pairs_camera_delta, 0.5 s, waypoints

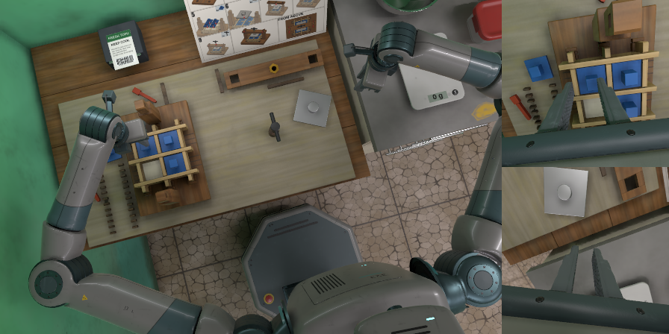R 309 -239 1063, -1 10 99, 26 -96 10, 24. L -325 -65 1076, 0 9 100, 97 -25 3, 41. Base. Camera 1199, 0 -10 -100

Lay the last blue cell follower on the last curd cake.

R: position x=-1 y=+0 z=+0 | L: position x=-99 y=+7 z=+24 rotation rx=-0.6 ry=-0.4 rz=-3.3 grip=+3
